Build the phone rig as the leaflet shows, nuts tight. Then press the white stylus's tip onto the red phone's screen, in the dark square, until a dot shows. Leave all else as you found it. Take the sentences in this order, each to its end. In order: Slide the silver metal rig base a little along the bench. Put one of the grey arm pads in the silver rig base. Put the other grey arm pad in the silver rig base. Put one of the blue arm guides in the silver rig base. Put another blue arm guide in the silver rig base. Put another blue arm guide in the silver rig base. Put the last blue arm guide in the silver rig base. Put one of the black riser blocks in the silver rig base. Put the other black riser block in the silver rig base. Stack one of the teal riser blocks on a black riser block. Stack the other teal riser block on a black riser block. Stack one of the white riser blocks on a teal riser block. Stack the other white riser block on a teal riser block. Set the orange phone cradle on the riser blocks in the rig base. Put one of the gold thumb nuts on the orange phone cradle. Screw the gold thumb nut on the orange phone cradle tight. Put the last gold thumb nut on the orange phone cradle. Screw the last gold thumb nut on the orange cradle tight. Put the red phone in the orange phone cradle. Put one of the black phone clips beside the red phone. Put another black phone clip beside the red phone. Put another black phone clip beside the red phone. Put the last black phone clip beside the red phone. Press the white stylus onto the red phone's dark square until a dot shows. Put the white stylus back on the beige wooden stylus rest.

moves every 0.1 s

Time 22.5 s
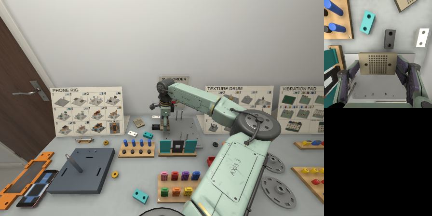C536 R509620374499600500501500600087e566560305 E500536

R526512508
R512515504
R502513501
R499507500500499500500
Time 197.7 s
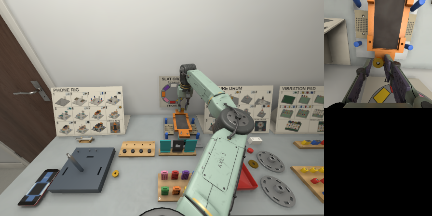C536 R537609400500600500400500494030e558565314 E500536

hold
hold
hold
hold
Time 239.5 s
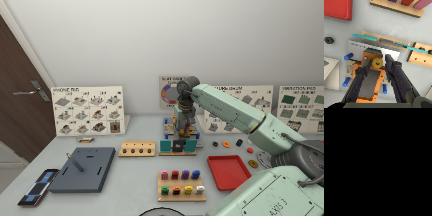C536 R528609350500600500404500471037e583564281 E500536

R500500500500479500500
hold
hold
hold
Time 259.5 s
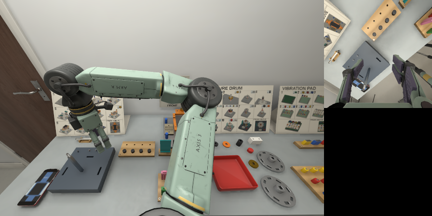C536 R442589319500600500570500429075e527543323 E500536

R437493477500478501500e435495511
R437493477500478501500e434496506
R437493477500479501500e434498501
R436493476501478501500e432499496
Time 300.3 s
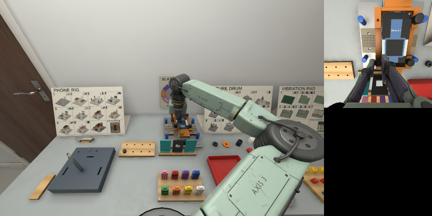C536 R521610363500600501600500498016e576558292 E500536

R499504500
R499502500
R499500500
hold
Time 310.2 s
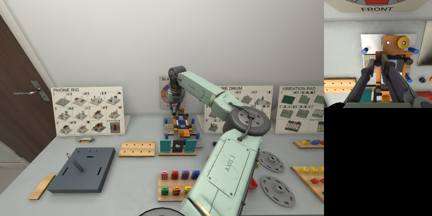C536 R521609388500600500600500498016e562560309 E500536

R499510500
R499511500
hold
hold
R499504501
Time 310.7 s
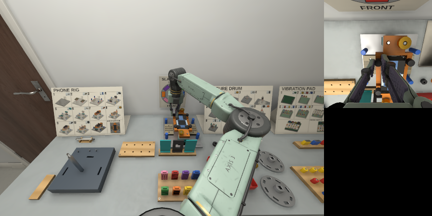C536 R521611388500600500600500498016e563561309 E500536

R499502501
R499500500
R498499500
hold
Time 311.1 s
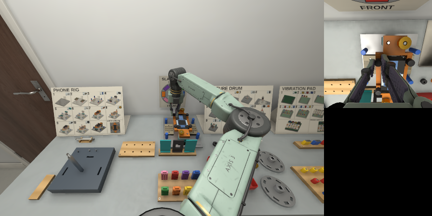C536 R521611388500600500600500498016e563561308 E500536

hold
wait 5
R499499500500499501515
R499499500500499501510
hold
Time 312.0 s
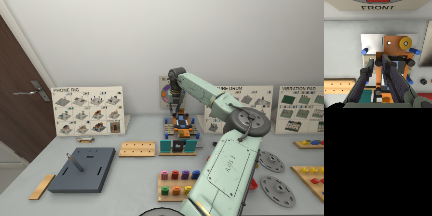C536 R521610388500600500600500499024e563561308 E500536

hold
hold
hold
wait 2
R498490500500501500500
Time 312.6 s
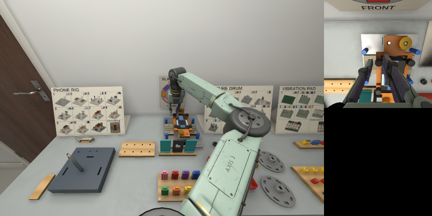C536 R521610388500600500600500499026e563561309 E500536

R494482499500502500496
R479482495500507500500
R462490490500512500500
R447498487500517500500
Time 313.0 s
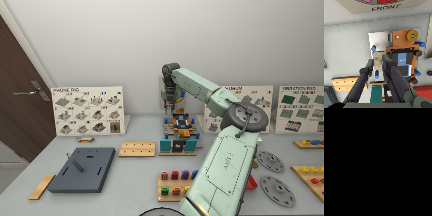C536 R510604385499600500599501487022e560557310 E500536

R441502486500520499500
R437504485500521500500
R435505485500522500500e473496518
R435505485500522500500e470497519
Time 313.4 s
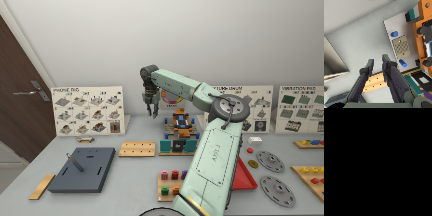C536 R485606379501600500591500458022e551554316 E500536

R436505485500522501500
R437504485500522501500
R436504484500522501500
R436504485500521500500
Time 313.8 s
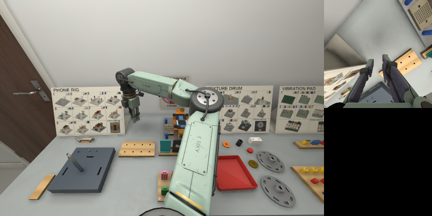C536 R458608373500600500574500432022e536552323 E500536

R438504485500521500500
R437504485500521501500
R436504485500522501500
R435505485500522501500
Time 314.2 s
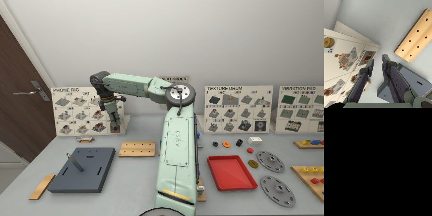C536 R436609368500600500553500415022e517550329 E500536

R436505484500522500500
R437504485500521500500
R435504484501521501500
R438506485501521501500
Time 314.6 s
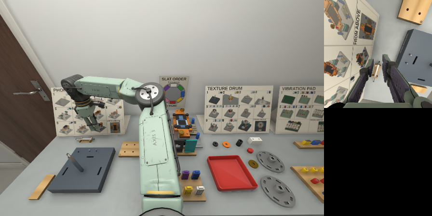C536 R406611361500600500522500402022e494551330 E500536

R444508486501519501500
R455510490500516500500
R467513493501511500500
R482515497501506501500
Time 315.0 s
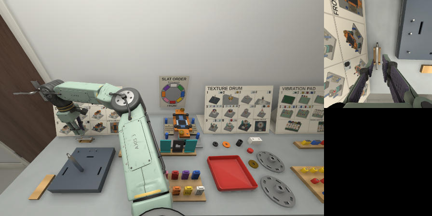C536 R389616356501600500502500400022e475554327 E500536

R494515499
R501510501
hold
hold
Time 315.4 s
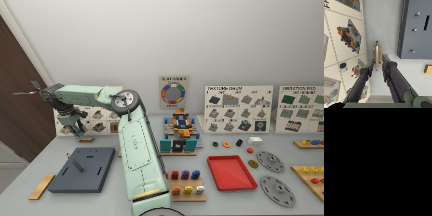C536 R389619357500600500501500400022e474556327 E500536

hold
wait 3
R499509501500501500500
R498519502
R498526502
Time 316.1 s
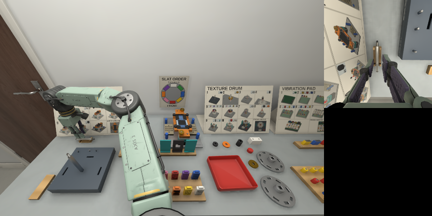C536 R388623357500600500500500400023e474558328 E500536

R499524502500501500500
R500521501
R500516501
R499509500
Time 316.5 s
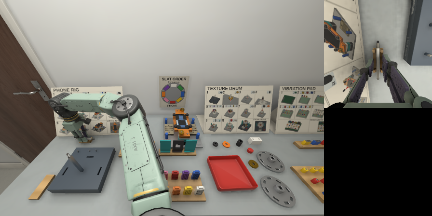C536 R388631357500600500499500400022e473562329 E500536

hold
R500500500
hold
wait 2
R500500500500500500477
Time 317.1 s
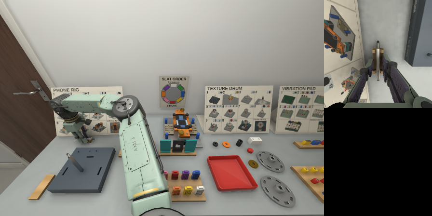C536 R388632357500600500500500400022e473562329 E500536

hold
hold
hold
hold
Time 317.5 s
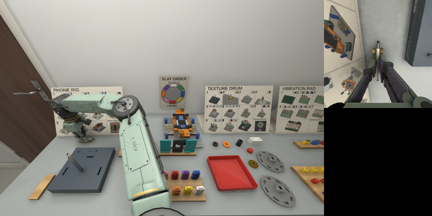C536 R388632357500600500500500400009e473562329 E500536

hold
hold
hold
hold
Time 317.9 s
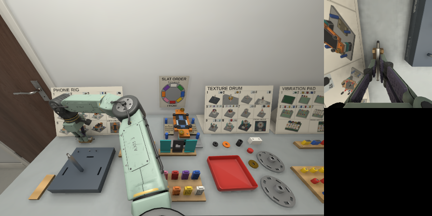C536 R388632357500600500500500400008e473562329 E500536

hold
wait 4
R500495500
R501486500
R510479501500501501500e514492502
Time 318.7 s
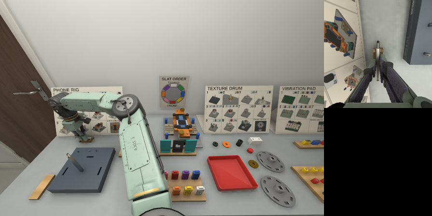C536 R388629357500600500499500400008e474561329 E500536

R525478503500502504500
R541480506500503507500
R553482507500504509500
R559484507499504510500
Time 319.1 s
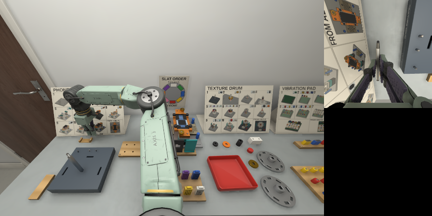C536 R406621360489599502495501400008e494555331 E500536

R559486507499504510500
R560486508500504509500
R563486508500504509500
R563485508500504510500
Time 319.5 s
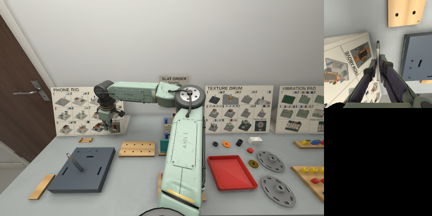C536 R431615363476597503489501401008e525552327 E500536

R562486508500504510500e570507475
R561486508500505510500e565511471
R560486508501505510500e560513468
R562486508501504510500e557515464
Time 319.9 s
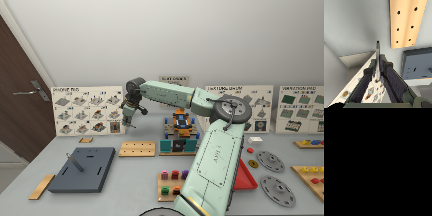C536 R455609366462592507482500402008e552555315 E500536

R560486507501504509500e550516463
R562487508502504509500e546519461
R561486508502504509500e540520461
R561486508502504510500e535522462
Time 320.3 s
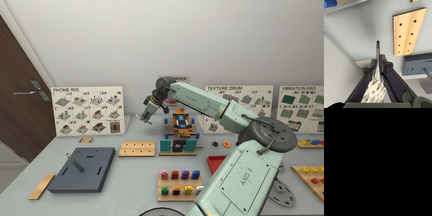C536 R481603369451586512476500403008e572562299 E500536

R562486508502505510500e530522463
R561486509502505509500e525523466
R561486509502504509500e520521469
R559486509502504509500e516519472
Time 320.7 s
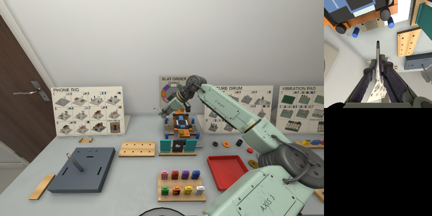C536 R506597372440578518470500405008e582572285 E500536

R556487508503504509500
R549492506503504508500
R538499505502503506500
R522506503
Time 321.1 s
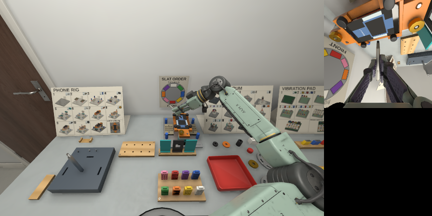C536 R524595374434571524466500406008e586579277 E500536

R510512502
R502512501500500500500
R500507500
hold
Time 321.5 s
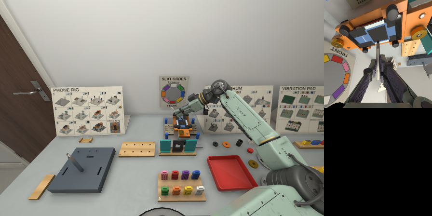C536 R526599375433571524466500406008e587581276 E500536

hold
R499500500
hold
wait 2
R500505500
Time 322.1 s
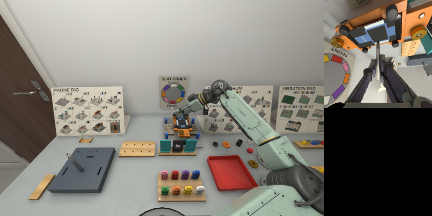C536 R526599375433571524466500406008e587581276 E500536

R499510500
R499511500
R499509500
R500507500
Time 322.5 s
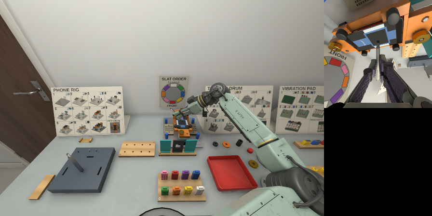C536 R525602375433571524466500406008e587583275 E500536

R500506500
R500503500
hold
hold
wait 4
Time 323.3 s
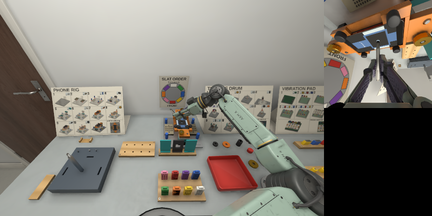C536 R525604375434571524466500406008e587584275 E500536

R498492500
R494484499500500499500
R478484497499499496500
R459492495498497494500e493483517
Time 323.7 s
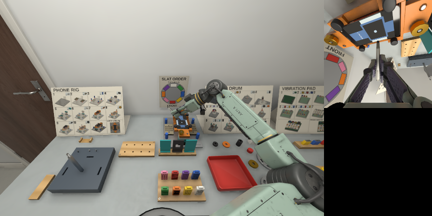C536 R522599374435572524466500406008e586580277 E500536

R443503493497496492500
R437509492497495490500
R435511491497495490500
R435511492497495490500
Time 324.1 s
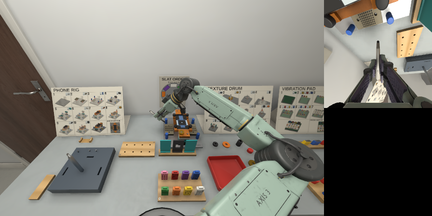C536 R494602371445582515473500404008e581571288 E500536

R433512492497495490500e470477540
R434511492498495490500e465478541
R435510491498495490500e459477541
R435509490498495490500e453476541
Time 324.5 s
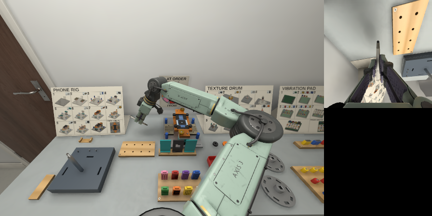C536 R467606367457590508480499402008e567560304 E500536

R434510491499495489500e446479541
R434511492499496490500
R434511492499496490500
R437511492499496490500
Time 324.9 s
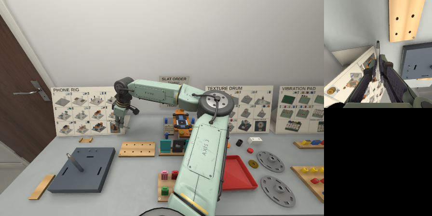C536 R440611364471596504486500401008e543553321 E500536

R436510491499495490500
R435510491499495489500
R435510492500495489500
R434510491500495490500
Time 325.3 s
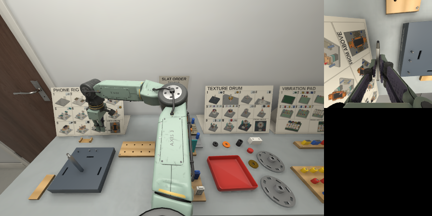C536 R413615361486599500494499400008e512551330 E500536

R436511492500495490500
R441512493501496491500
R452514495501497492500
R465516496501498495500
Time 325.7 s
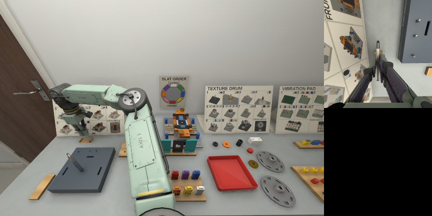C536 R391620358499600500499500400008e480555329 E500536

R481518499500498497500
R493517500
R500511501
R501504500
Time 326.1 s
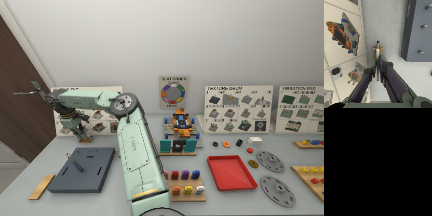C536 R388626357500600500500500400008e473559328 E500536

hold
hold
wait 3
R500506500
R499512500
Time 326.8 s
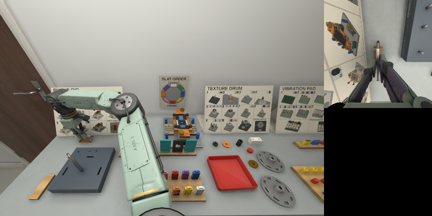C536 R388627358500600500500500400008e473559328 E500536

R499513500500501500500
R499509500
R500507500
R500507500
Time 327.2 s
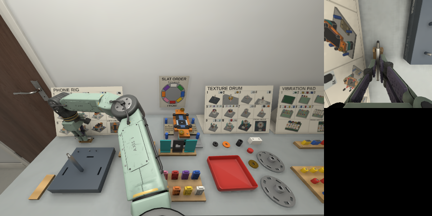C536 R388631357500600500500500400008e473562329 E500536

R501505500
hold
hold
hold
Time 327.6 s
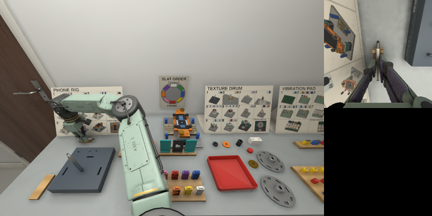C536 R388632357500600500500500400008e473562329 E500536

R500500500500500500517
hold
hold
hold
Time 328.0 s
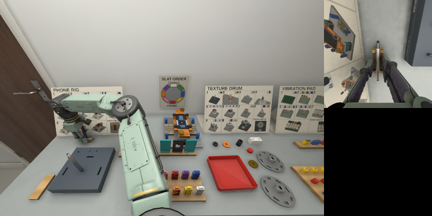C536 R388632357500600500500500400025e473562329 E500536

hold
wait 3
R500491500
R500482500
R500472500
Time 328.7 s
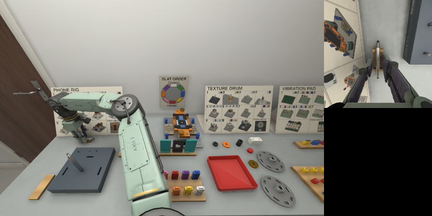C536 R388629357500600500500500400025e473560328 E500536

R500467499500500500540
R500458496500500500540
R500454492500500500540
R500452484500500500540
